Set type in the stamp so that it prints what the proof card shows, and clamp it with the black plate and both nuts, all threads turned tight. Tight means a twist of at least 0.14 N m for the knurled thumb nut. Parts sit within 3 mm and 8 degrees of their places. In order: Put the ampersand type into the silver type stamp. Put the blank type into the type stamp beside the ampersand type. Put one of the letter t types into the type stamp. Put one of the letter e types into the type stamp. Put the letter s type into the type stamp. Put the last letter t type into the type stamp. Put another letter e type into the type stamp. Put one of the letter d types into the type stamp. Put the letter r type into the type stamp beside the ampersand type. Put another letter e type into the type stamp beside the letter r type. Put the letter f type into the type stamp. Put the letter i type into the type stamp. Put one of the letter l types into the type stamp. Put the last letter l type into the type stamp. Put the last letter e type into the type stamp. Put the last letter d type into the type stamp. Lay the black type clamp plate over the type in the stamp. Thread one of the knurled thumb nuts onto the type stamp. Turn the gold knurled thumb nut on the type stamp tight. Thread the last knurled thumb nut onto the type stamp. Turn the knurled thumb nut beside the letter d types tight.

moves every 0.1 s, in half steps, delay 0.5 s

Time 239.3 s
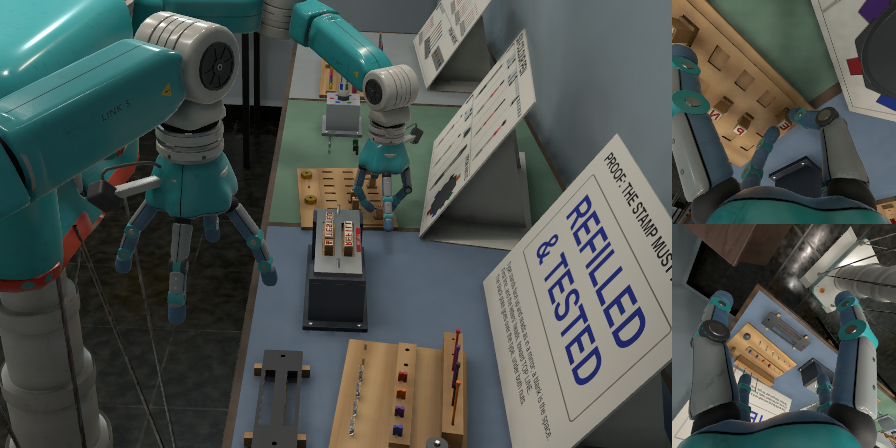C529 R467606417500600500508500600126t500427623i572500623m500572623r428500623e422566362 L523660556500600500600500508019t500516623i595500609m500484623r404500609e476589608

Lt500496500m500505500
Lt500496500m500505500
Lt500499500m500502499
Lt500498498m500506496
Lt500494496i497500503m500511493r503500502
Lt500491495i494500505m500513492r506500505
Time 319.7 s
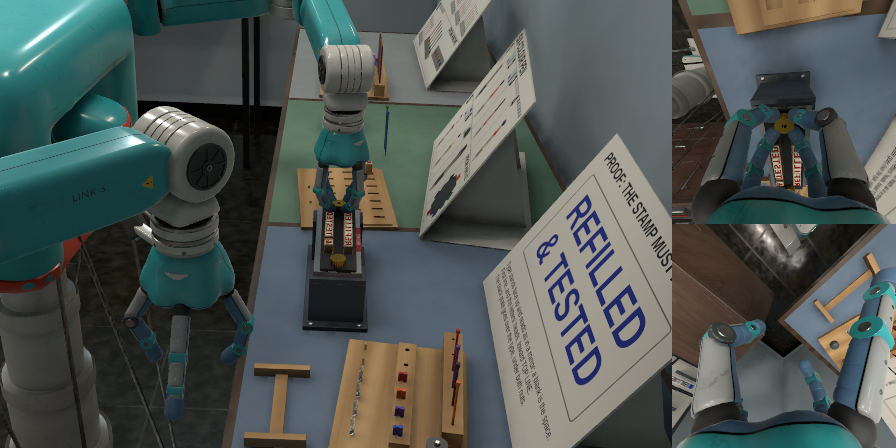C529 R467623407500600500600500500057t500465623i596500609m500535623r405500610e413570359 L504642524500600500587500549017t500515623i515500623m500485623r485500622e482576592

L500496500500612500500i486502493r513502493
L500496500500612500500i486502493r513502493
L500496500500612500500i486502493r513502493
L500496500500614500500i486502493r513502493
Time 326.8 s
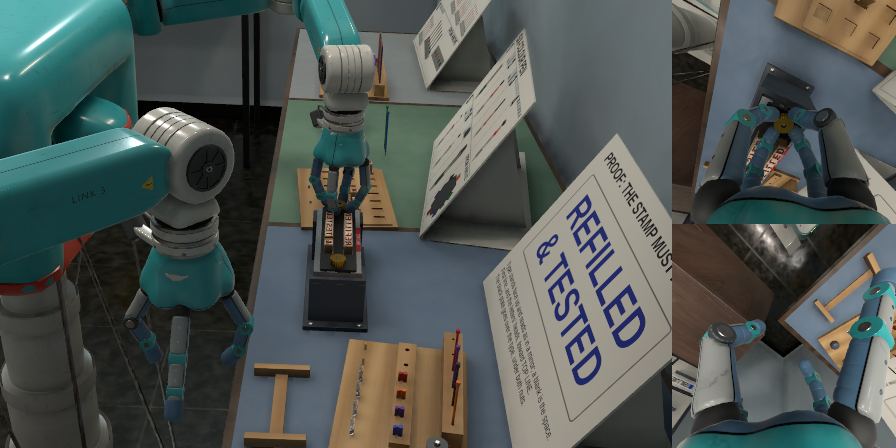C529 R467624407500600500600500500057t500465623i596500609m500535623r405500610e413570359 L505642525500600500542500591018t500515624i516500624m500484624r485500624e481573592

L498496502498620500500
L498496502500618498500
L498496502500618498500
L500496502500620500500e500500500
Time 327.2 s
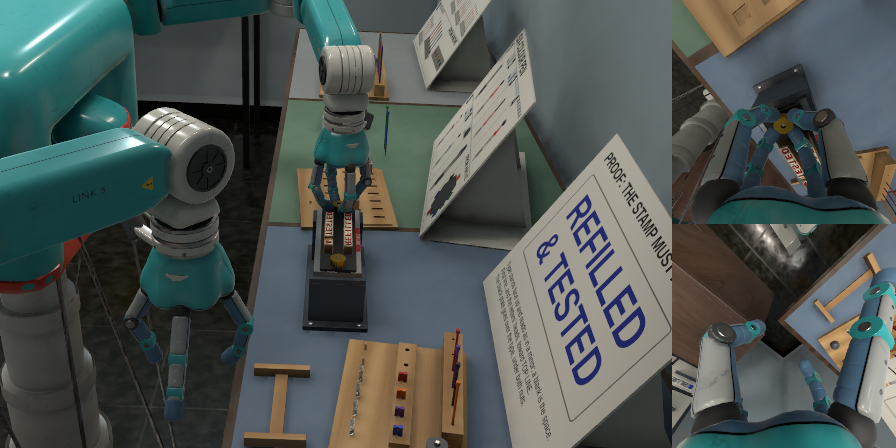C529 R467624407500600500600500500057t500465623i596500609m500535623r405500610e413570359 L504642524500600500599500513017t500515623i516500623m500484623r485500623e482575592

L500496502500620500500
L500496502500618500500
L500494502500620500500
L500494502500618500500
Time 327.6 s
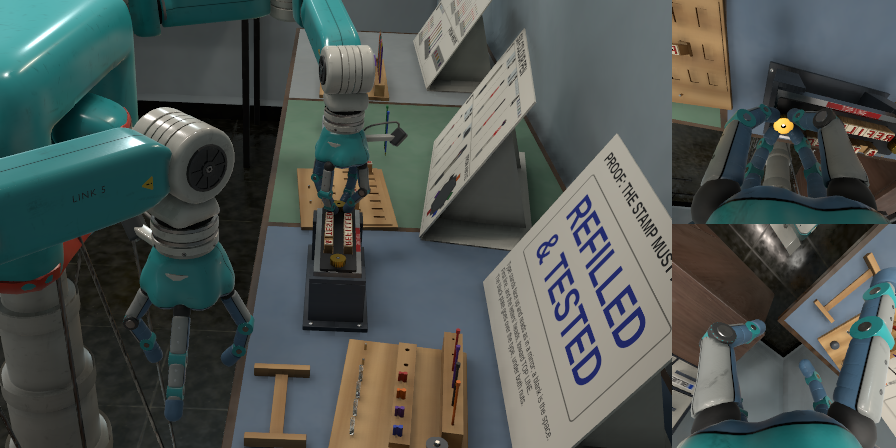C529 R467624407500600500600500500057t500465623i596500609m500535623r405500610e413570359 L504642524500600500573500431017t500515623i515500623m500484623r485500623e482577592

L498494502500618500500
L498494502500618500500
L500494500500620500500
L500494500500620500500e501498496
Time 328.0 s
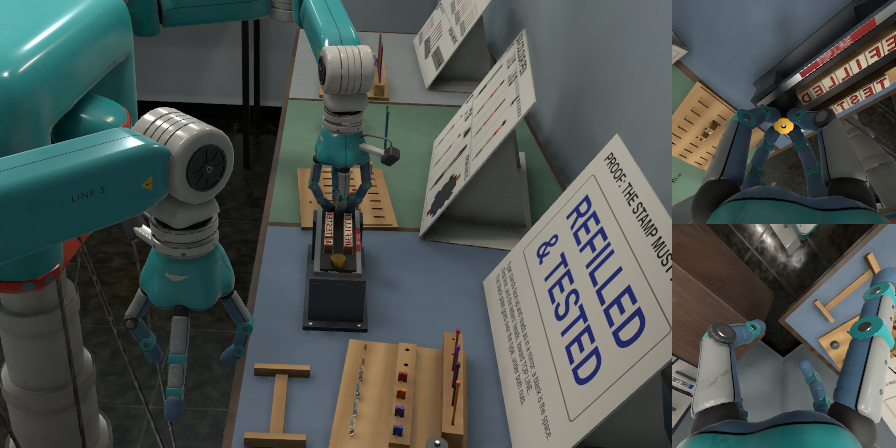C529 R467624407500600500600500500057t500465623i596500609m500535623r405500610e413569359 L504642524500600500491500400017t500515623i515500623m500485623r485500623e482577592

L500494500500618500500
L500494500500620500500
L500494500498620500500
L498494498498620500500
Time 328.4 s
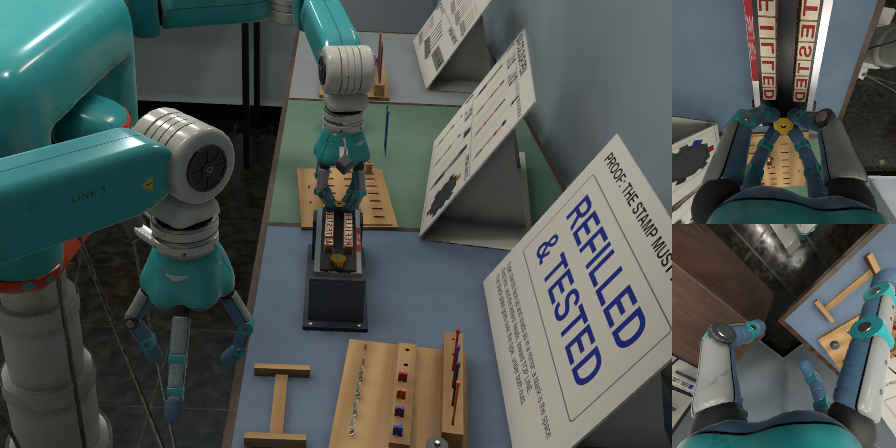C529 R467624407500600500600500500057t500465623i596500609m500535623r405500610e413569359 L504642525500600500417500444017t500515623i515500623m500484623r485500623e482579593

L498494500500620500500
L498494500500610500500
L498494500500568500500
L498494500500526498500
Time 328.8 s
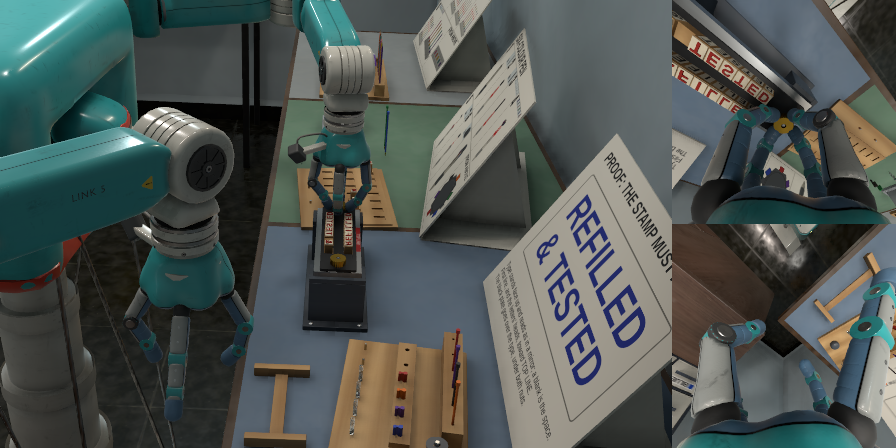C529 R467624407500600500600500500057t500465623i596500609m500535623r405500610e413569359 L504642525500600500405499530017t500515623i515500623m500485623r485500623e482579593

hold
L498494500500500500500
hold
Lt500492496i488501494m500512494r512501494
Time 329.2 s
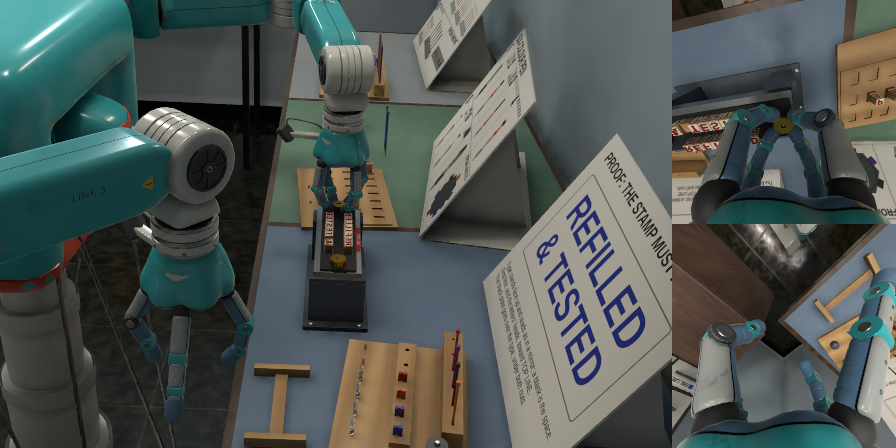C529 R467624407500600500600500500057t500465623i596500609m500535623r405500610e413569359 L504642525500600500451500587017t500515623i515500623m500484623r485500623e482580593

L498492500500498500500t500497499i496500498m500504498r504500498
L498490500500492500500t500501500i501500500m500499500r499500500
L498486500500468500500t500502500i502500500m500498500r498500500
L498482500500440500500t500503500i503500500m500497500r497500500e500486502
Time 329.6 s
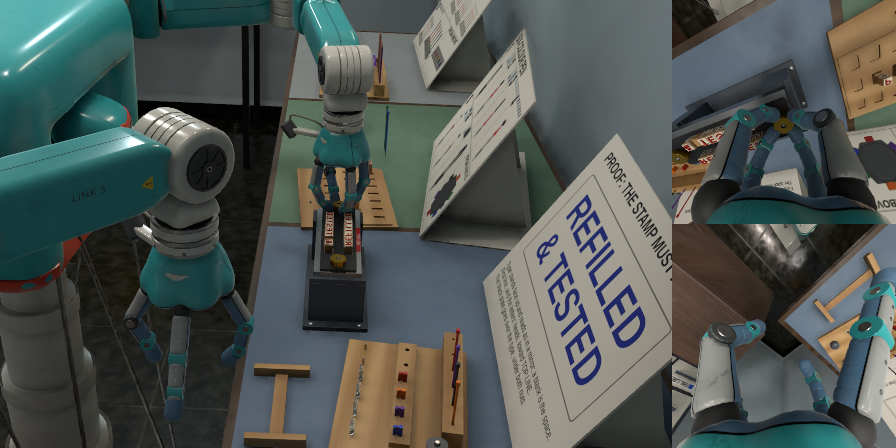C529 R467624407500600500600500500057t500465623i596500609m500535623r405500610e413569359 L504642525500600500461500592017t500515623i515500623m500484623r485500623e482580593

L498488500500412500500t500503500i504500500m500496500r497500500e498486500
L498496500500392500500t500503500i503500500m500497500r497500500e500494498
L498498502500384500500m500499500
L500496502500384500500
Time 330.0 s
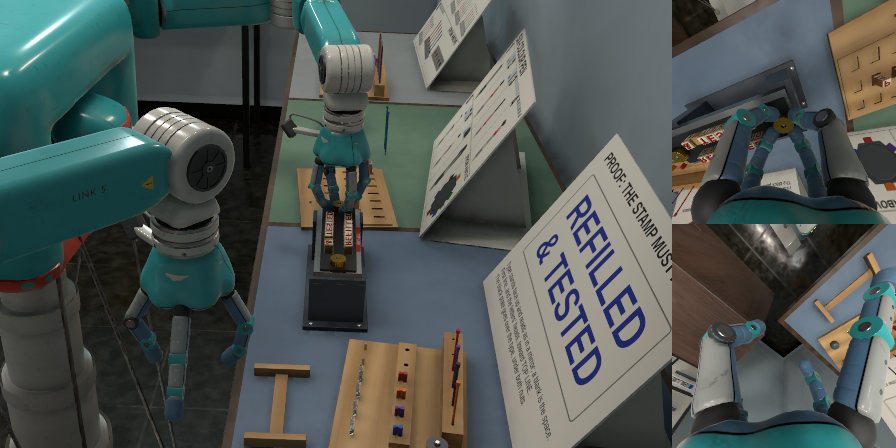C529 R467624407500600500600500500057t500465623i596500609m500535623r405500610e413569359 L504642525500600500459500591019t500516624i517500624m500483624r484500624e482580593

L498498502500382500500
L498498500500380500500
L498496500500380500500e501492496
Re500504500 L498496500500382500500
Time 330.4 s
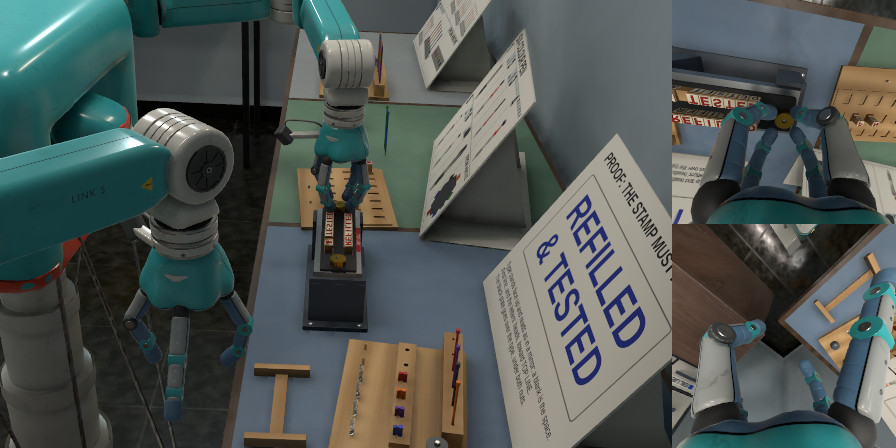C529 R467624407500600500600500500057t500465623i596500609m500535623r405500610e413569359 L504640524500600500409500541026t500520624i520500623m500480624r481500624e482577593

L498496500500382500500e501492496
L498498502500382500500
L500494500500382498500
L498500502500382500500
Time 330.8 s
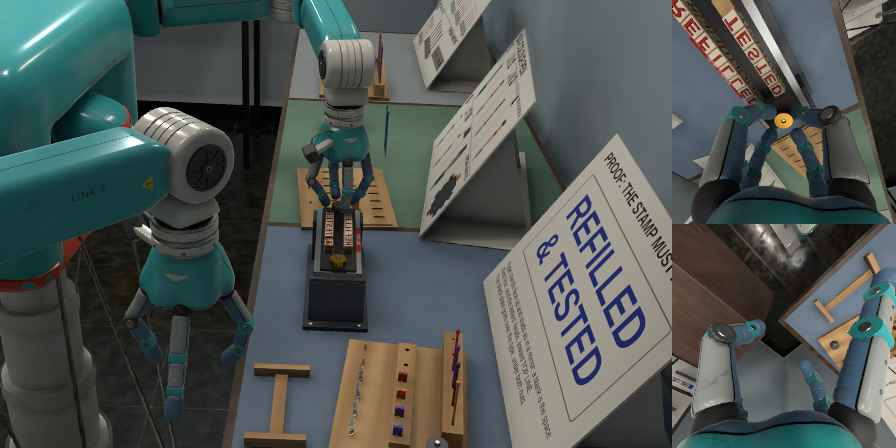C529 R467624407500600500600500500057t500465623i596500609m500535623r405500610e413569359 L504640525500600500411500455027t500520624i520500623m500480623r480500624e482577593

L498496500500382500500
L498496500500380500500e498486500
L498496500500382500500
L498496500500382500500
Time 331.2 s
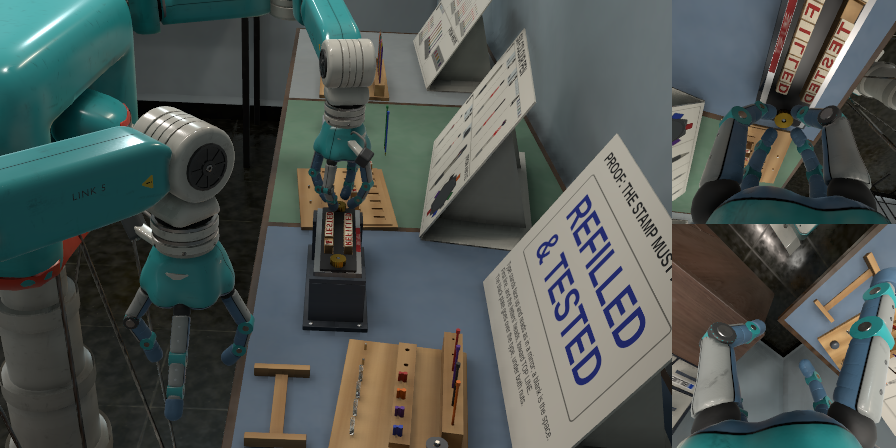C529 R467624407500600500600500500057t500465623i596500609m500535623r405500610e413569359 L504640524500600500479500402027t500520624i520500623m500480623r480500624e482575592

L500494500500382500500
L498496500500382500500
L498496500500382500500
L498496500500382500500
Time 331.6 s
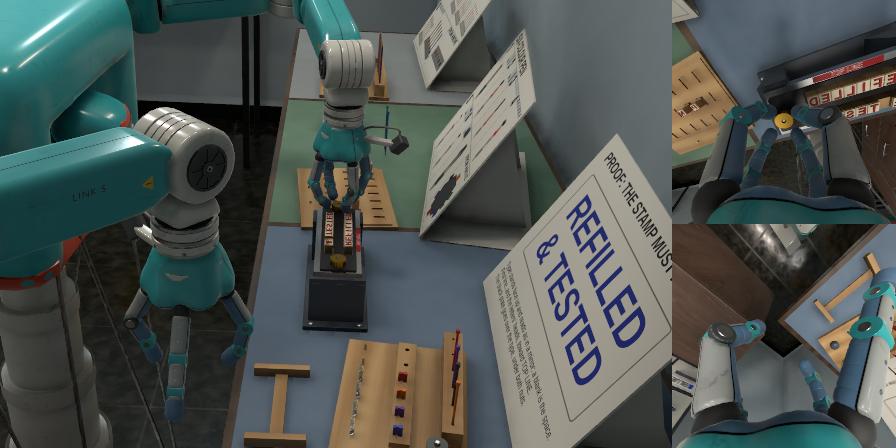C529 R467624407500600500600500500057t500465623i596500609m500535623r405500610e413570359 L504640524500600500563500422027t500520624i520500623m500480623r480500624e481574592

L500496502500382500500
L500496502500382500500
L498498500500382500500e499484494
L498500500500384500500
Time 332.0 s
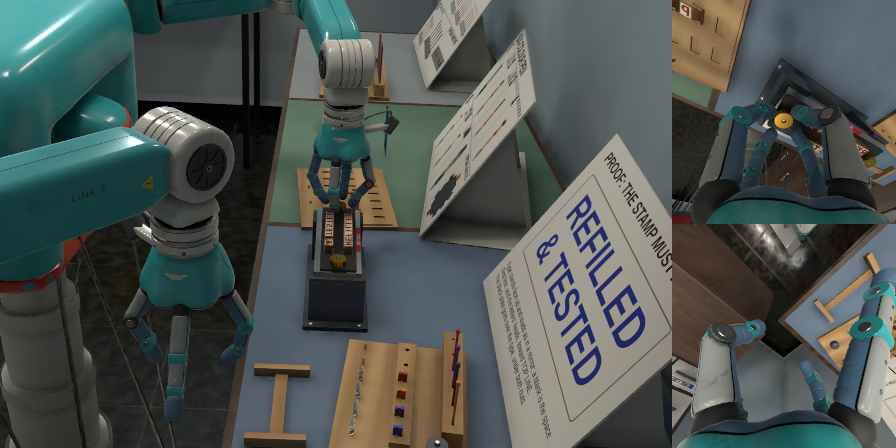C529 R467624407500600500600500500057t500465623i596500609m500535623r405500610e413570359 L504640524500600500599500488027t500520624i520500623m500480623r480500624e481573592

L498504500500396500500
L500506502500414500500
L500504502500450500500
hold
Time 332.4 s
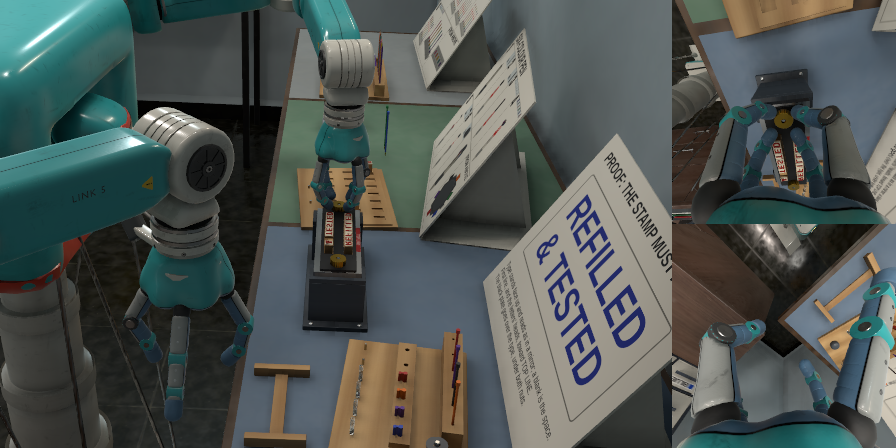C529 R467624407500600500600500500057t500465623i596500609m500535623r405500610e413570359 L505640525500600500564500577027t500520624i520500623m500480623r480500624e481570591

hold
hold
L498496500500502500500t500494500i494500500m500506500r506500500
L498496500500506500500
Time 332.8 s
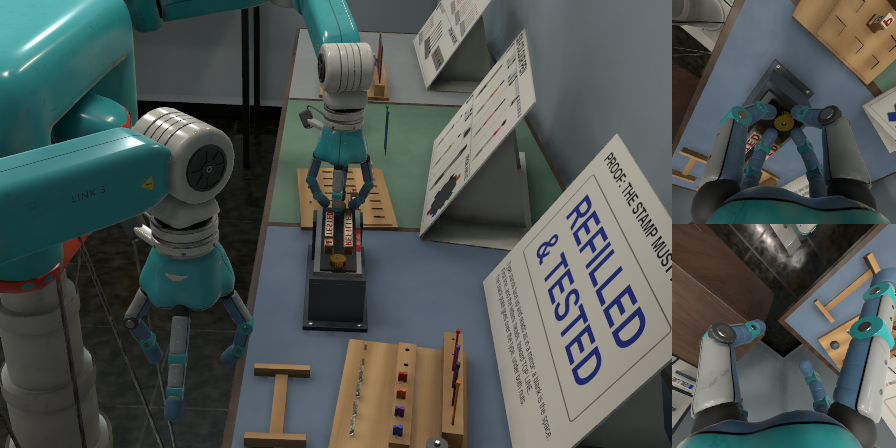C529 R467624407500600500600500500057t500465623i596500609m500535623r405500610e413570359 L505642525500600500499500600027t500520624i520500623m500480623r480500624e481570591

L498496500500514500500t500494500i494500500m500506500r506500500
L498496500500530500500t500499499m500502499r507500499
L498496500500566500500t500495498i493500497m500507497r507500497
L498498500500600500500t500491495i488500493m500513493r512500493
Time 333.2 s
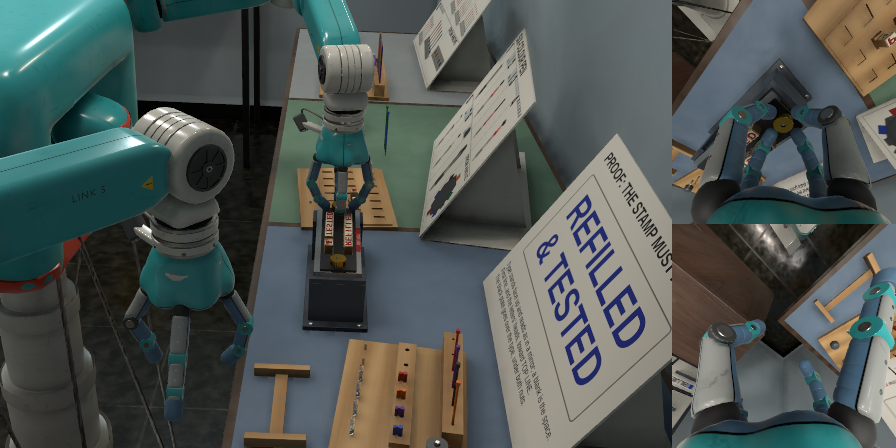C529 R467624407500600500600500500057t500465623i596500609m500535623r405500610e413570359 L505642525500600500496500600025t500519624i520500624m500481624r481500624e481570591

L498498500500614500500t500489494i486500492m500515492r514500491
L498496500500618500500i486500493r515500492
L498496500500620500500i486500493
L498496500500618500500t500489495i485500492m500516492r516500492
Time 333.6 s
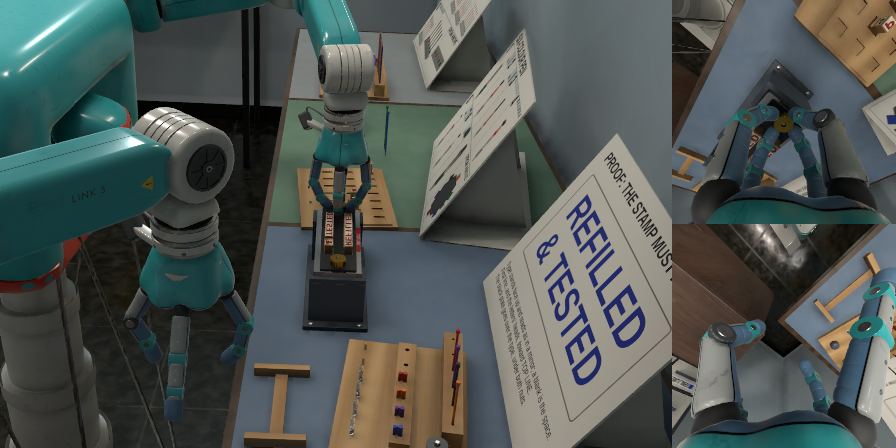C529 R467624407500600500600500500057t500465623i596500609m500535623r405500610e413570359 L505642525500600500523500597019t500516624i516500624m500483624r484500625e481570591

L498496500500618500500
L498496500500620500500e500500500
L498496500500618500500
L498496500498618500500
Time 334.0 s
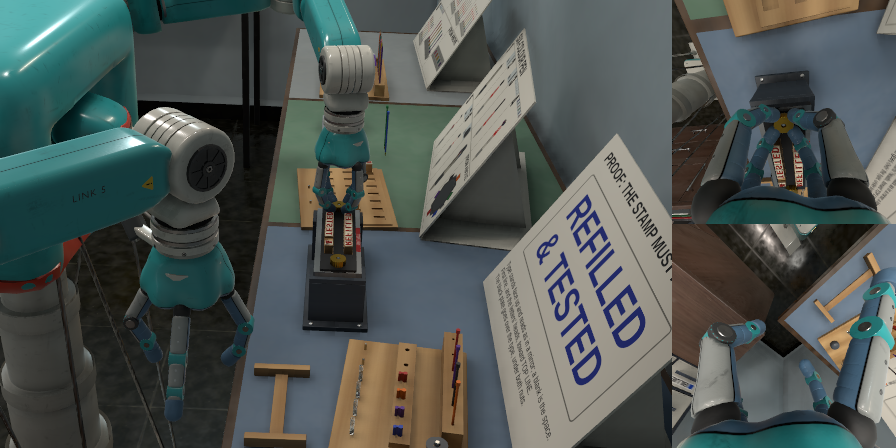C529 R467624407500600500600500500057t500465623i596500609m500535623r405500610e413570359 L505642524500600500590500544017t500515623i515500623m500485623r485500623e481573591

L498496502498620500500
L498496502500620500500
L498496502500618500500
L498496502500620500500
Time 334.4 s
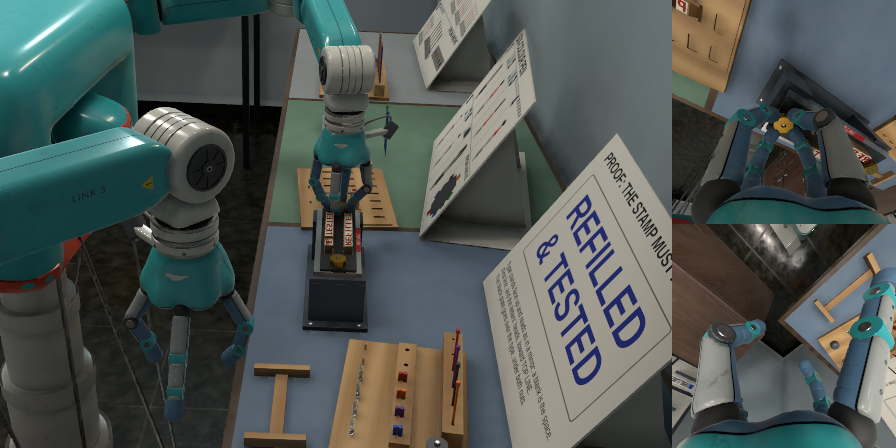C529 R467624407500600500600500500057t500465623i596500609m500535623r405500610e413569359 L504642524500600500591500458017t500515623i515500623m500485623r485500623e482574591

L498496502500620500500
L498494500500620500500
L498494500500620500500e500500498
L498496500498618500500
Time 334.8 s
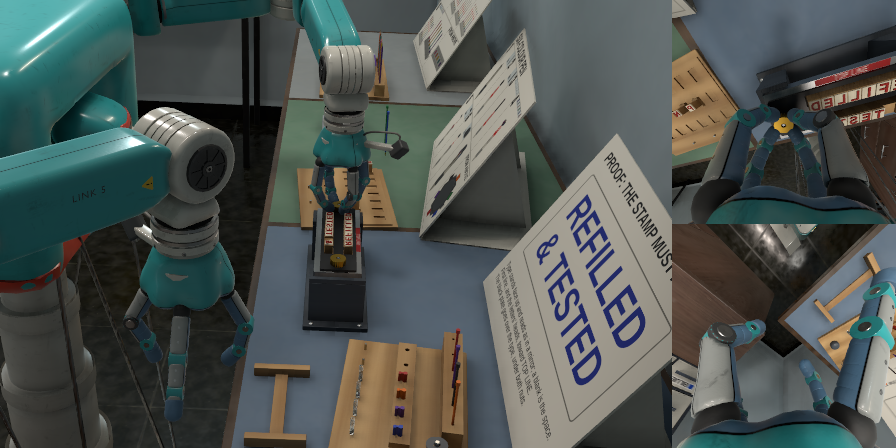C529 R467624407500600500600500500057t500465623i596500609m500535623r405500610e413570359 L504642524499600500525500403017t500515623i515500623m500485623r485500623e482576592

L498494500498618500500
L498494500500620500500
L498494498500620500500
L498494498500618500500e500498498
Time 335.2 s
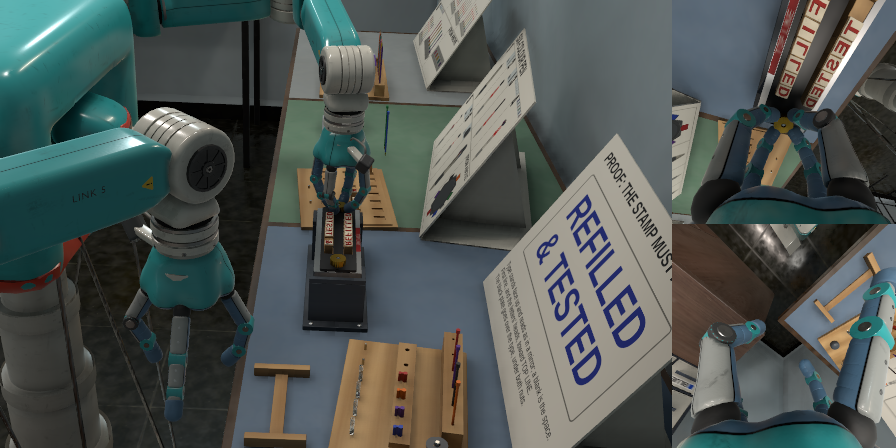C529 R467624407500600500600500500057t500465623i596500609m500535623r405500610e413570359 L504642525499600500449500414017t500515623i515500623m500485623r485500623e482577592

L500494500500618500500
L500496500500620500500
L500496500500618500500
L500494500500610500500
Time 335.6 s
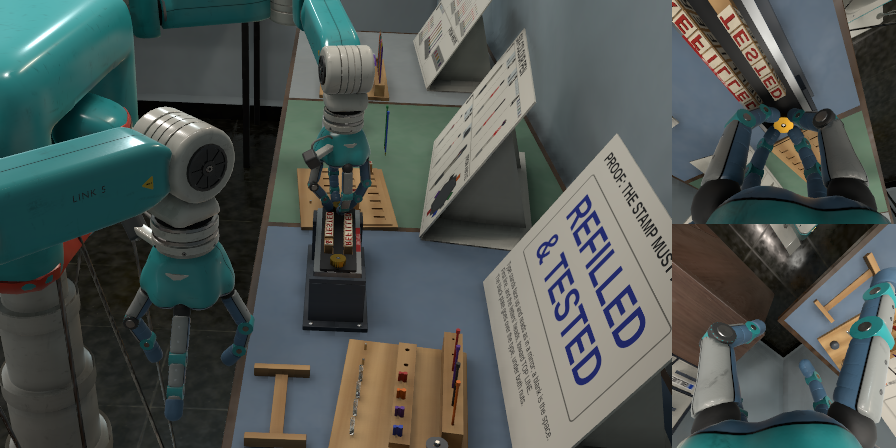C529 R467624407500600500600500500057t500465623i596500609m500535623r405500610e413570359 L504642525500600500400500497017t500515623i515500623m500485623r485500623e482578592

L498496500500570500500
L498496500498526500500
hold
hold
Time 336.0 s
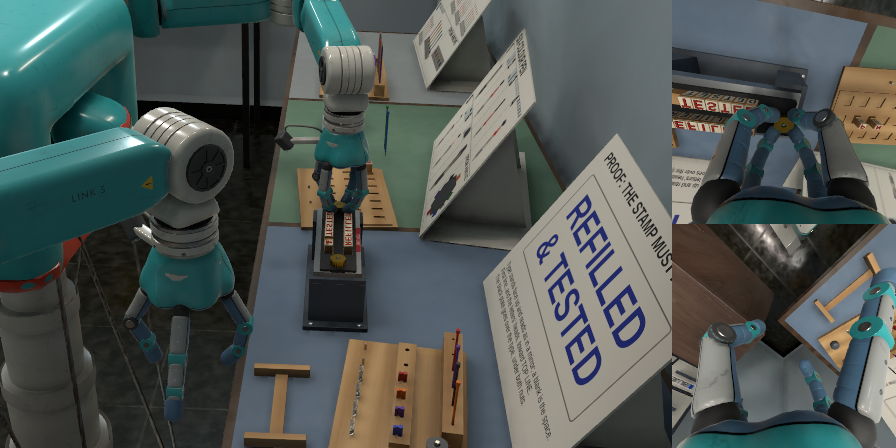C529 R467624407500600500600500500057t500465623i596500609m500535623r405500610e413569359 L504642525500600500427499568017t500515623i515500623m500485623r485500623e482578592

L498492500500498500500t500492496i489500495m500512495r512500495
L498490500500492500500t500497498i496500498m500504498r504500498
L498486500500468498500t500501500i501500500m500499500r499500500
L498484500502440498500t500502500i502500500m500498500r498500500
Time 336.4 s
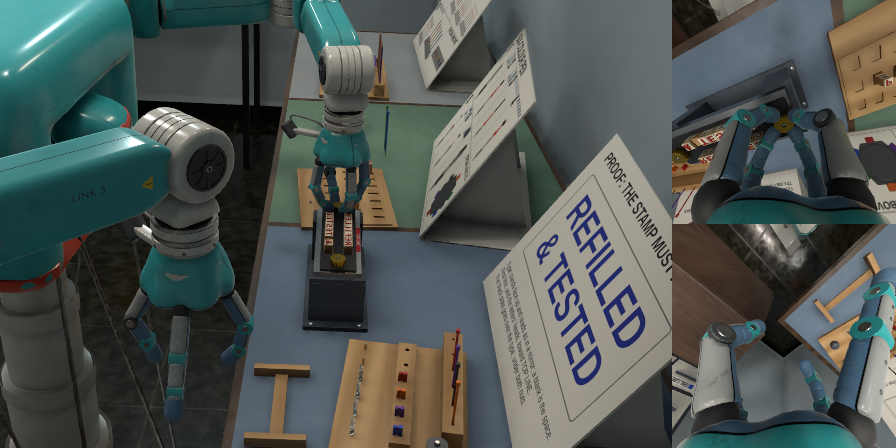C529 R467624407500600500600500500057t500465623i596500609m500535623r405500610e413569359 L504642525500600500461500592017t500515623i515500623m500485623r485500623e482579593

L500488500500412500500t500503500i503500500m500497500r497500500e501488494
Re498496500 L498494500500392500500t500504500m500496500r496500500e500490498
L498496502500384500500
L498498502500382500500
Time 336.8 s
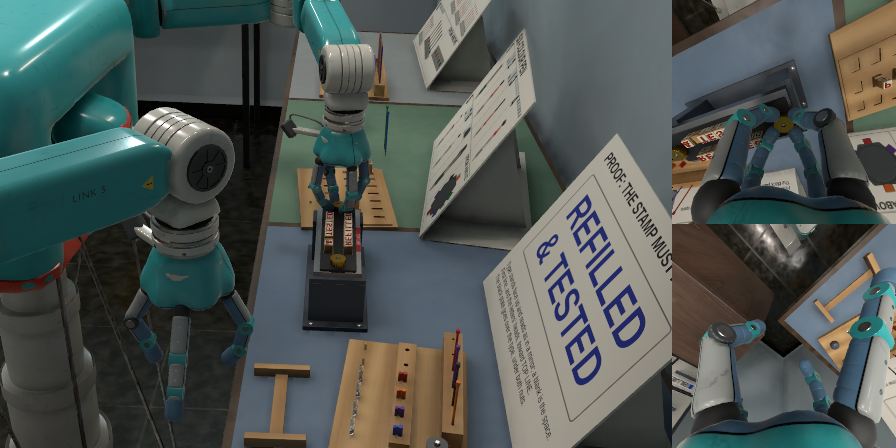C529 R467624407500600500600500500057t500465623i596500609m500535623r405500610e413569359 L504642525500600500456500590018t500516623i516500623m500484624r484500624e482579593

L498496500500382500500
L498496500500382500500
L498496500500382500500e498488500
L498498502500380500500
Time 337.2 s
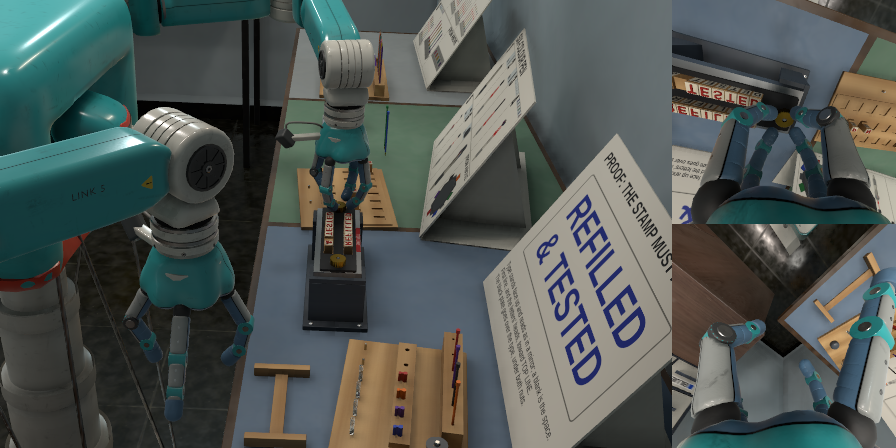C529 R467624407500600500600500500057t500465623i596500609m500535623r405500610e413569359 L504640524500600500405500530026t500520623i519500624m500480624r481500624e482577592

L498496500500382500500
L500492500500382498500
L498496500500380500500
L498496500498380500500
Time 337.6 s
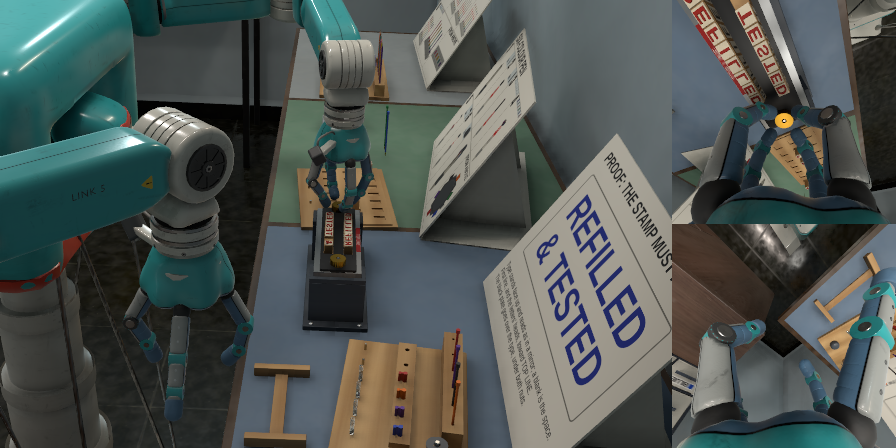C529 R467624407500600500600500500057t500465623i596500609m500535623r405500610e413569359 L504640524500600500411500455027t500520624i520500624m500479624r480500624e482577592

L498498500500382500500
L498498502500382500500
L498496502500380500500
L500496502500382500500
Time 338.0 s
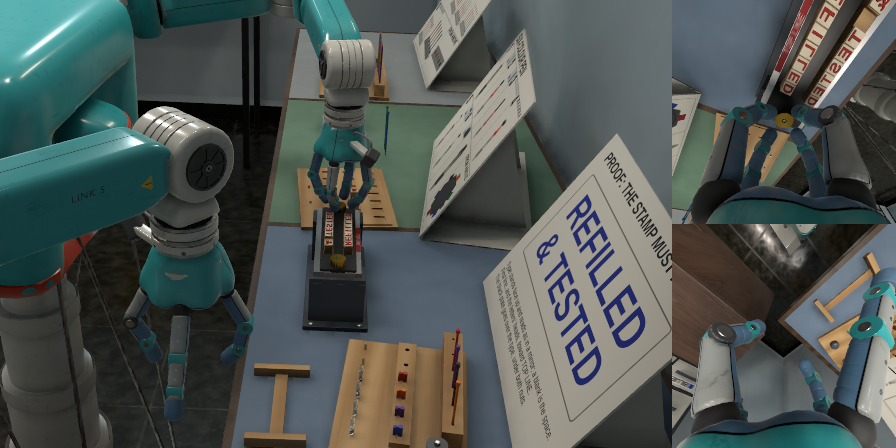C529 R467624407500600500600500500057t500465623i596500609m500535623r405500610e413570359 L504640524500600500478500402028t500520624i520500624m500479624r480500624e481574592

L500496500500382500500
L500496500502380500500
L498496500502382500500e501486492
L498496500500382500500
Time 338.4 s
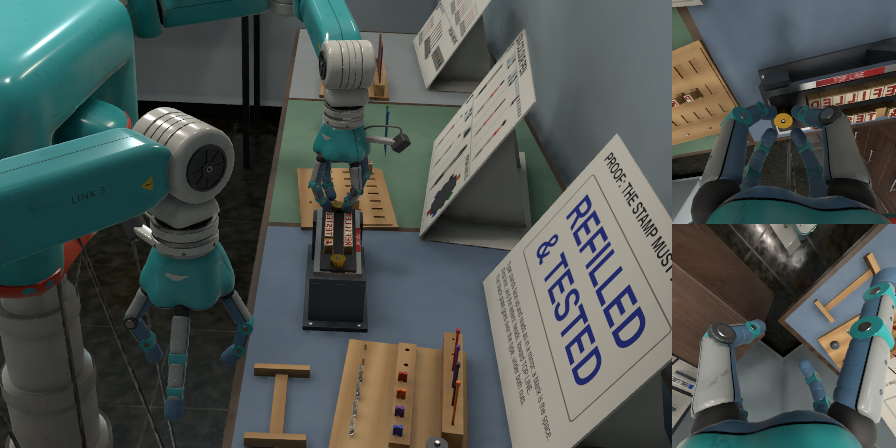C529 R467624407500600500600500500057t500465623i596500609m500535623r405500610e413570359 L504640524500600500563500422028t500520624i520500624m500479624r480500624e481574592

L498496500500382498500
L498500502500382500500
L498498500500382500500
L498500502500384500500e499488494
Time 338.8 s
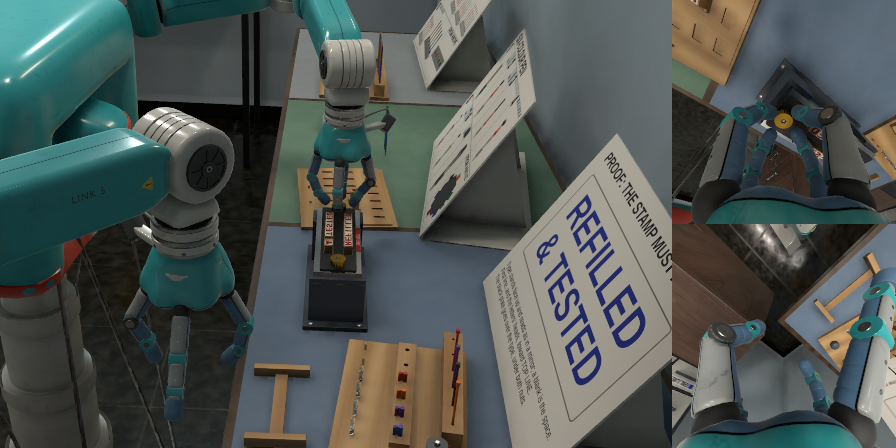C529 R467624407500600500600500500057t500465623i596500609m500535623r405500610e413570359 L505640524500600500600500500028t500520624i520500624m500479624r480500624e481572592

L498502500500396500500
L500506500500414500500
L500504502500450500500
L498498502500482500500
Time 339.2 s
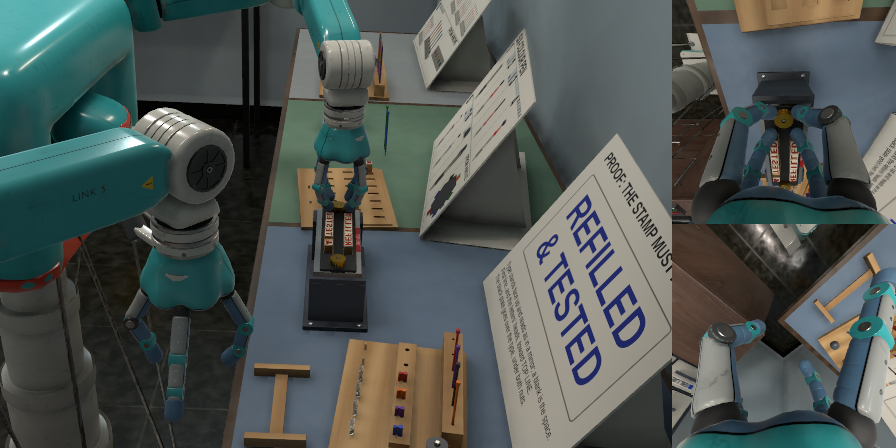C529 R467624407500600500600500500057t500465623i596500609m500535623r405500610e413569359 L505641524500600500555500584028t500520624i520500624m500479624r480500624e481570591

L498496500
hold
Lt500495500i495500500m500505500r505500500
L498496500500504500500t500494500i494500500m500506500r506500500
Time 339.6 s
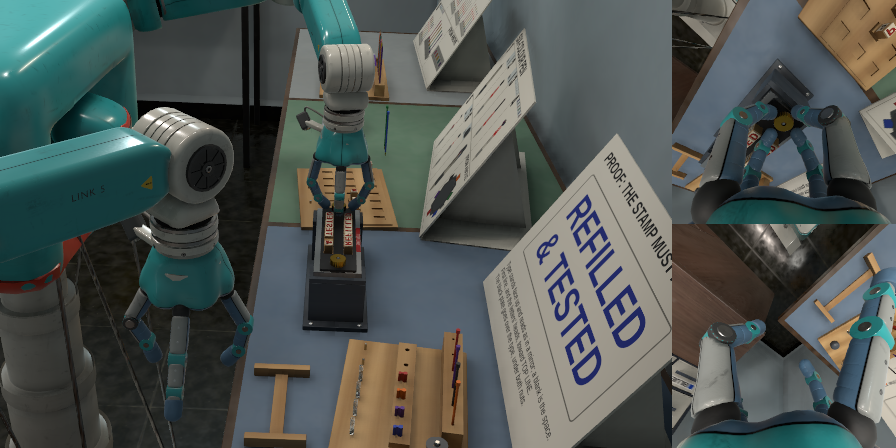C529 R467624407500600500600500500057t500465623i596500609m500535623r405500610e413569359 L505642525500600500496500600028t500520624i520500624m500479624r480500624e481568590

L498496500500506500500t500494500i494500500m500506500r506500500
L498496500500514500500i499500499m500507499r507500499
L498496500500530500500t500496498i494500497m500505497r506500497
L498498500500566500500t500492496i488500494m500511494r511500494
L498498500500600500500t500491495i486500493m500512493r512500493
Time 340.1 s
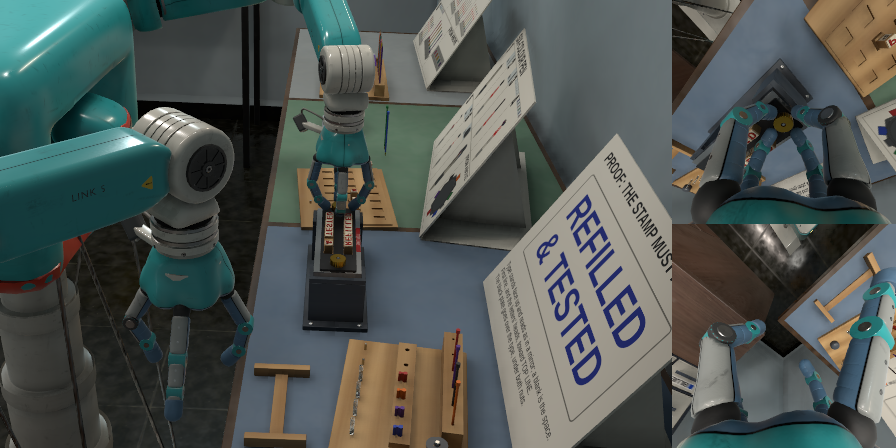C529 R467624407500600500600500500057t500465623i596500609m500535623r405500610e413569359 L505642525500600500495500600026t500519624i519500624m500480624r480500624e481568590

L498496500500614500500i487500494m500511494r511500494
L498496500500618500500m500511495
L498496500500620500500
L498496500498620500500e500500502
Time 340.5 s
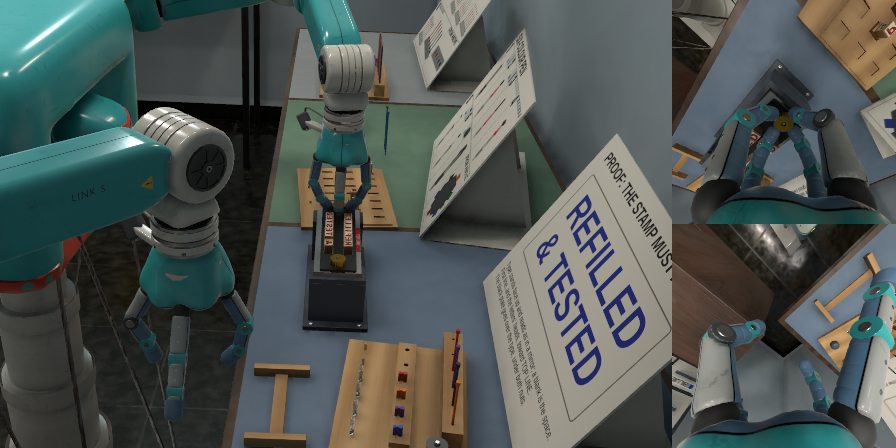C529 R467624407500600500600500500057t500465623i596500609m500535623r405500610e413569359 L505642524500600500508500600019t500516624i517500624m500484624r484500624e481569590

L498494500498620500500t500491496i486500494m500513494r513500494
L498494500500620500500t500490495i485500493m500514493r514500493
L498494500500618500500i484500492m500515493
L498494500500618500500t500489494m500516492r515500492
